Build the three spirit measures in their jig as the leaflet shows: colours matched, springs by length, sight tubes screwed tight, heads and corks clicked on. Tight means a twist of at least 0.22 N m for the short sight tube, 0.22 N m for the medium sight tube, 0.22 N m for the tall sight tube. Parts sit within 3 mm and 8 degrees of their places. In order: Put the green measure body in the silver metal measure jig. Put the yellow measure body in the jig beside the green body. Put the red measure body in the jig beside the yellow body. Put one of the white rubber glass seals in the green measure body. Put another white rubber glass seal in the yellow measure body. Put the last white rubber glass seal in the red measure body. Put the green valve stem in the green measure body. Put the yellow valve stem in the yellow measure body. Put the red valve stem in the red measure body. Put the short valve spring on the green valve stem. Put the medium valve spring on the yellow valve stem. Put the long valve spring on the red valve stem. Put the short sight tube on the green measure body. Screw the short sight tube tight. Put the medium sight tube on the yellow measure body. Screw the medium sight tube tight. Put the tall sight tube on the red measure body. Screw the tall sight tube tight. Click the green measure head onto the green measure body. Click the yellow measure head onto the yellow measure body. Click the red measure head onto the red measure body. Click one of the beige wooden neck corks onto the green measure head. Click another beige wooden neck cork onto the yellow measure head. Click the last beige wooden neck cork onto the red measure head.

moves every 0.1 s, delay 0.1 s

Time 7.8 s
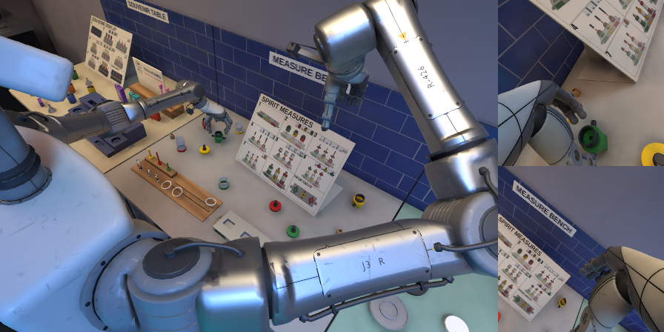C546 R552597390500600500561500579104t509490633i525612635m507613635r489613631e574581300 L470708508500600500401500487054t513485634i526414635m506414635r489457571e392641439

hold
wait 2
Lt501496500i500503500m500503500
Lt501495500i500505500m500504500
Lt501495500m500504500
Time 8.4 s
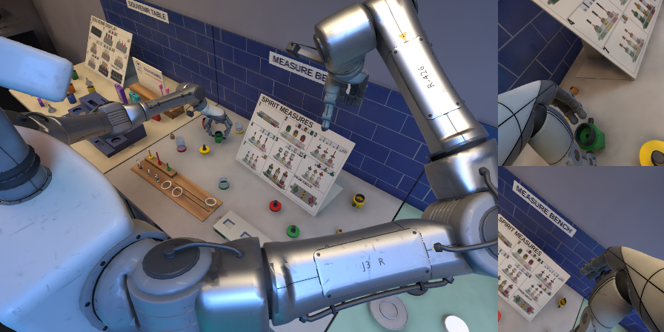C546 R552597390500600500561500579104t509490633i525612635m507613635r489613631e574581300 L469710508500600500401500487053t513484634i526415635m506414635r489457571e393641438

Lt501496500i500505500m500504500
Li500505500m500504500
Lt500497500i500505500m500504500
Lt500497500i500504500m500504500
